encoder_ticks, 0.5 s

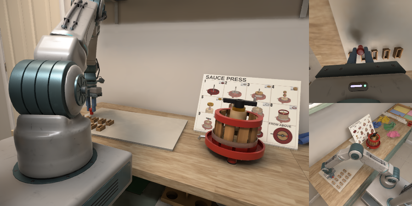R joints -26 49 15 86 -15 47 43, 536 344 59, 0 0 -100, 6 -100 0, 22. Torso joints 581. Base. Camera -193 -337 344, 89 38 -24, 41 -91 4
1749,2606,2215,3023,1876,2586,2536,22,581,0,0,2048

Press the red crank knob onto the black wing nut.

1834,2470,2205,3128,1921,2612,2531,0,581,0,0,2048
